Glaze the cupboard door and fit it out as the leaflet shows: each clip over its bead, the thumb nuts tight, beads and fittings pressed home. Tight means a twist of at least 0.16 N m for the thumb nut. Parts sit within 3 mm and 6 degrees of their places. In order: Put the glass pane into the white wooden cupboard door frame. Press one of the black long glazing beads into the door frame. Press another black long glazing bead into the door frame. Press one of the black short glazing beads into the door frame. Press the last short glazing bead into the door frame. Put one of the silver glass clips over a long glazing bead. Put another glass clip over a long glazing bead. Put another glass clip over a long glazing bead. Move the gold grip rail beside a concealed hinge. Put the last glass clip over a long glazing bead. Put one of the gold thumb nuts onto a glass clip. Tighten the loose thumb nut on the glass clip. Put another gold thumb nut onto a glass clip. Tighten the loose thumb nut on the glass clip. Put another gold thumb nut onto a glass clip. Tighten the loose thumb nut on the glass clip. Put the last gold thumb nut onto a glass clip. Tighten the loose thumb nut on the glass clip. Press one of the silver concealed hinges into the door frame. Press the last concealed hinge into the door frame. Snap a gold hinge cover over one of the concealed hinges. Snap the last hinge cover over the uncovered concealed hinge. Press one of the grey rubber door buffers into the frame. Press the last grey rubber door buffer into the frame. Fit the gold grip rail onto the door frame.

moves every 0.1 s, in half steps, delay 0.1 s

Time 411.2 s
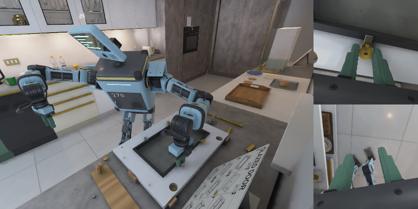C527 R343613417500600500411500546040e303552483 L520638365501600500580500560022e560591430

L498500500500608500500
L500500500500608500500
L500500502500606500500
L500500502500606500500
L500500502500608500500
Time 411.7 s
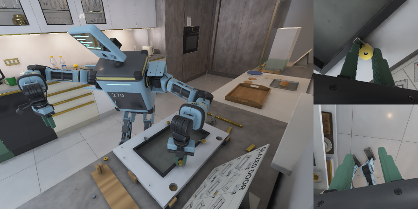C527 R343613417500600500411500546040e303552483 L520638365500600500594500465022e560590430

L500500502500608500500e502488500
L500500502502608500500
L500500500502606500500
L500500500500606500500
L500500500500606500500
